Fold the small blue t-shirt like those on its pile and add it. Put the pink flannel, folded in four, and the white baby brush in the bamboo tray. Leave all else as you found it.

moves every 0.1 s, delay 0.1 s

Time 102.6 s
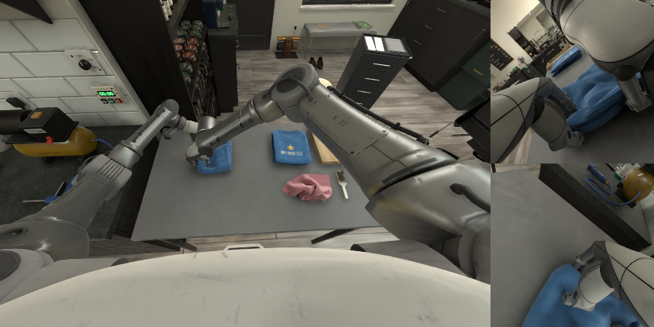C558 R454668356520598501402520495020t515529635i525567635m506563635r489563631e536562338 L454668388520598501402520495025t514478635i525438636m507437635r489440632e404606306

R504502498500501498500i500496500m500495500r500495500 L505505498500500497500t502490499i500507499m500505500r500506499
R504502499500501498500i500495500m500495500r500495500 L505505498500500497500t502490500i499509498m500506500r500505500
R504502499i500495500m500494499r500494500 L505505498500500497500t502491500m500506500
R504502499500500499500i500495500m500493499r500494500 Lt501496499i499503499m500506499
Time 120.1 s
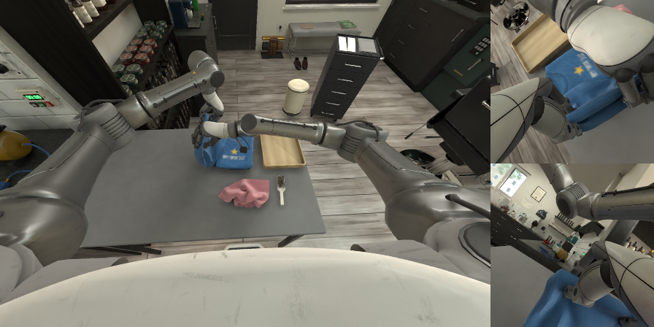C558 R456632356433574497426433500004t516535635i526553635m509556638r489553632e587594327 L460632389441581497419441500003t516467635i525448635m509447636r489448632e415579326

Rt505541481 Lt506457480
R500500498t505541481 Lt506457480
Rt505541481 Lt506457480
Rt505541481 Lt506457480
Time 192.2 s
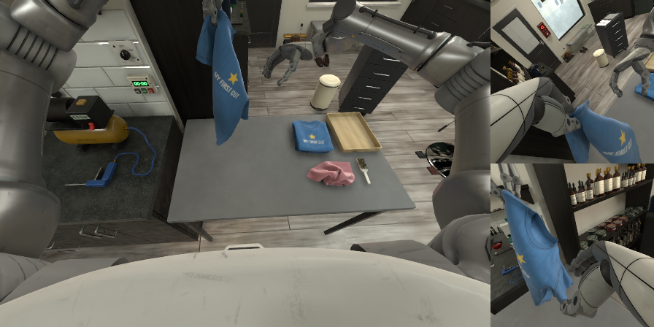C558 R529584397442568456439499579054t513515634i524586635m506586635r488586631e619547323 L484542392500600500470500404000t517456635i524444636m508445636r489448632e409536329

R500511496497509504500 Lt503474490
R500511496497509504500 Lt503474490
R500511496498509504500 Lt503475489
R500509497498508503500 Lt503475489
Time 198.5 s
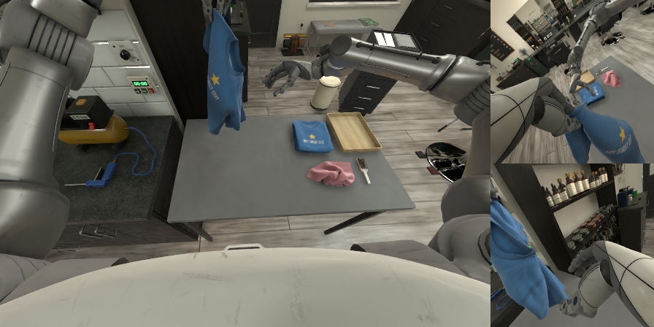C558 R529594396424557468461500592054t513515634i524586635m506586635r488586631e627550317 L484542394500600500401500487000t517456635i524444636m508445636r489448632e417536332

L499499499500515500500t503474489
L499499499500514500500t503474489
L499498499500512500500t503474489
L499499498500509500500t503474489
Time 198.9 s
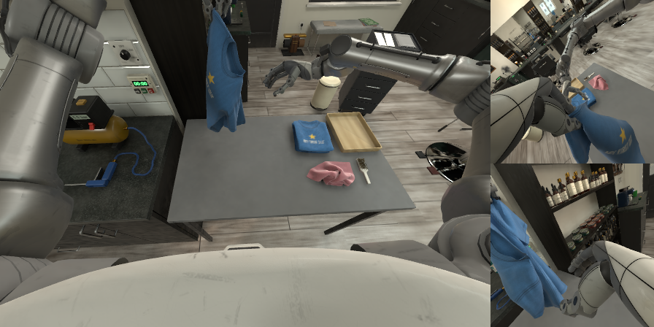C558 R529594396424557468461500592054t513515634i524586635m506586635r488586631e627550317 L484542395501600500401501512000t517456635i524444636m508445636r489448632e424534333

L499499498500507500500t503474489
L499499498500505501500t503474489
Lt503474489
Lt503474489
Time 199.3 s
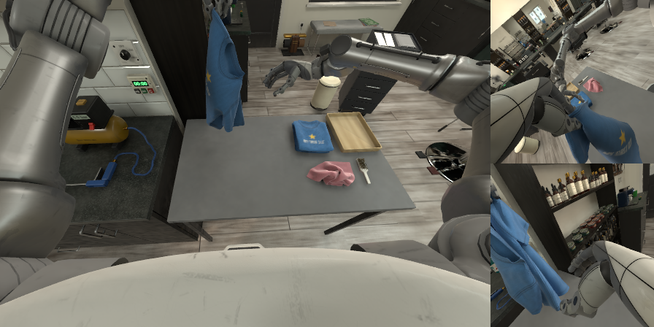C558 R529593396424557468461500592054t513515634i524586635m506586635r488586631e627550317 L484542395500600500402500521000t517456635i524444636m508445636r489448632e428531334

Lt503474489
Lt503474489
Lt503474489
Lt503474489
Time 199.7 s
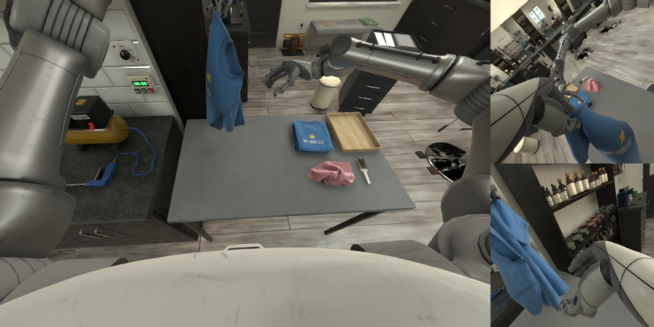C558 R529593396424557468461500592054t513515634i524586635m506586635r488586631e627550317 L484542395500600500402500521000t517456635i524444636m508445636r489448632e428531334

L498499498t503474489
L497499497t503474489
Lt503474489
Lt503474489
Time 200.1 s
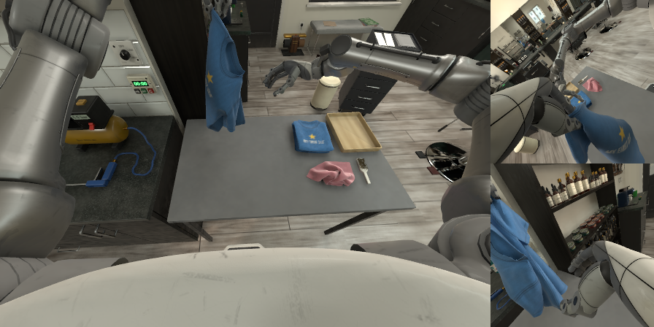C558 R529594396424557468461500592054t513515634i524586635m506586635r488586631e627550317 L484542395500600500402500521000t517456635i524444636m508445636r489448632e428531333

Lt503474489
Lt503474489
Lt503474489
Lt503474489
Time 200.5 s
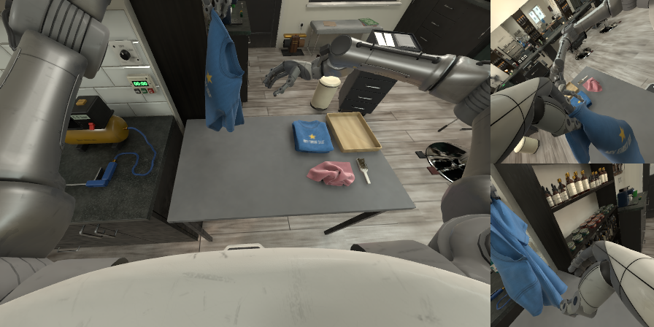C558 R529594396424557468461500592054t513515634i524586635m506586635r488586631e627550317 L484542395500600500402500521000t517456635i524444636m508445636r489448632e428531333

Lt503474489
Lt503474489
Lt503474489
Lt503474489
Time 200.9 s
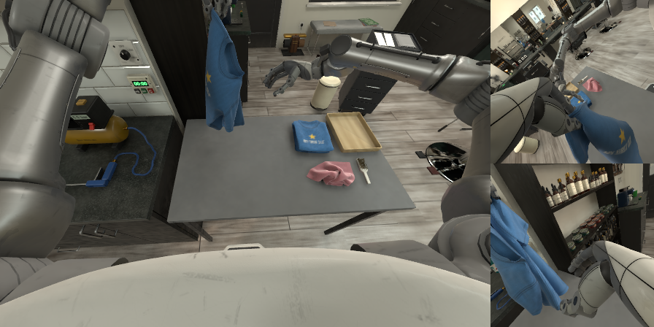C558 R529593396424557468461500592054t513515634i524586635m506586635r488586631e627550317 L484542395500600500402500521000t517456635i524444636m508445636r489448632e428531333

Lt503474489
Lt503474489
Lt503474489
Lt503474489
Lt503474489
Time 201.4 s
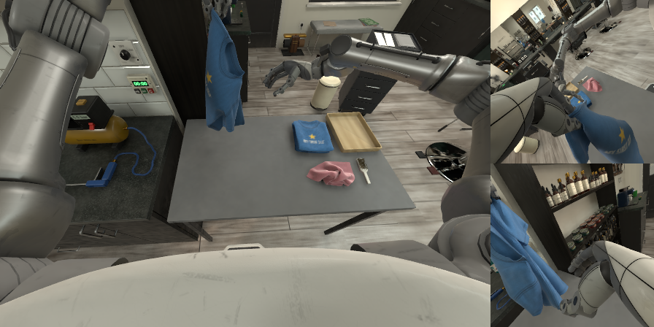C558 R529593396424557468461500592054t513515634i524586635m506586635r488586631e627550317 L484542395500600500402500521000t517456635i524444636m508445636r489448632e428531333

Lt503474489
Lt503474489
Lt503474489
Lt503474489
Lt503474489
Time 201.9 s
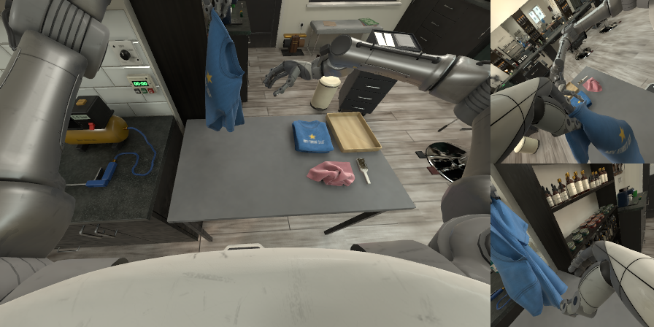C558 R529593396424557468461500592054t513515634i524586635m506586635r488586631e627550317 L484542395500600500402500521000t517456635i524444636m508445636r489448632e428531333

Lt503474489
Lt503474489
Lt503474489
Lt503474489
Lt503474489
Lt503474489
Lt503474489
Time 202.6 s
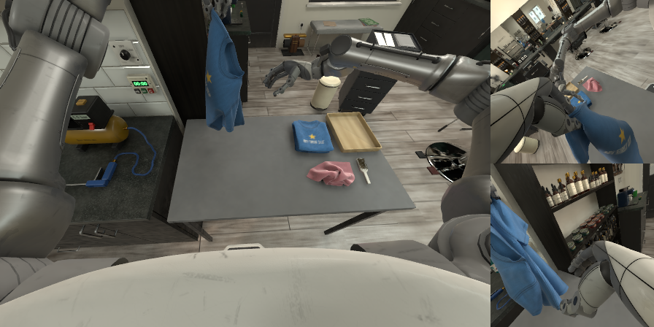C558 R529593396424557468461500592054t513515634i524586635m506586635r488586631e627550317 L484542395500600500402500521000t517456635i524444636m508445636r489448632e428531333

Lt503474489
Lt503474489
Lt503474489
Lt503474489
R497498499500499500500t501503500i501497500m500497500r500497500 Lt503474489
R493498499500497500500t500505500i500498500m500499500 Lt503474489
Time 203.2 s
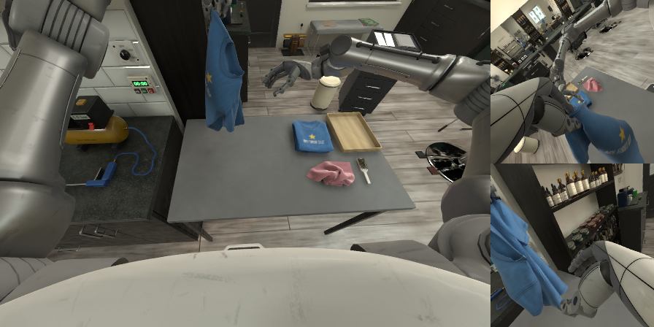C558 R529593396424557468461500592054t513515634i524586635m506586635r488586631e627550317 L484542395500600500402500521000t517456635i524444636m508445636r489448632e428531333

R488498498500495500500t501517498i500492499m500496499 Lt503474489
R483497498500494500500t500501500i500498500m500499500 Lt503474489
R480497498500492500500t500507499i500495500m500496500 Lt503474489
R478496499501491500500t499493501i500503501m500500501 Lt503474489
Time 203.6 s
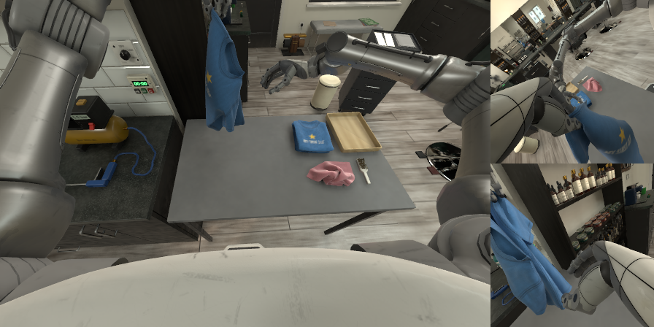C558 R525593396426557463456500590039t515526633i525580634m506582635r488584631e624552319 L484542395500600500402500521000t517456635i524444636m508445636r489448632e427531333

R477497498501490500500e475507518 Lt503474489
R477497498500490500500 Lt503474489
R477498498500490500500 Lt503474489
R478498498500490500500 Lt503474489
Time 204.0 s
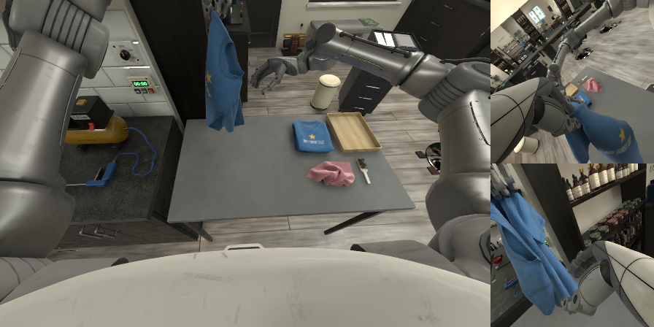C558 R517592395431557455445500583046t514520634i525582635m506582635r488583631e615555326 L484542395500600500402500521000t517456635i524444636m508445636r489448632e427532333

R478498498500490500500 Lt503474489
R479499497500490499500 Lt503474489
R480499497501491499500 Lt503474489
R480499497501492500500 Lt503474489
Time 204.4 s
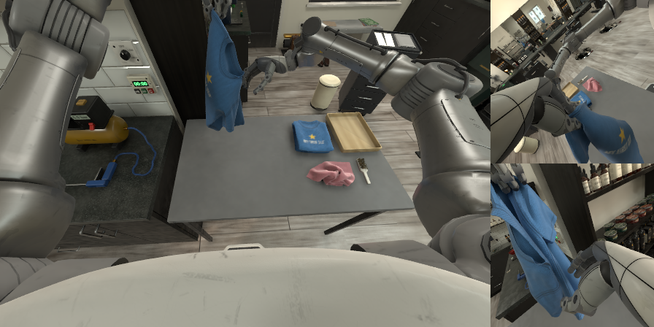C558 R508592394440557444432500573047t513519634i525583635m506582636r488583631e605558331 L484542395500600500402500521000t517456635i524444636m508445636r489448632e428532333

R481502493500494500500 Lt503474489
R482507488 Lt503474489
R484512484e496504501 Lt503474489
R487515481e501505499 Lt503474489
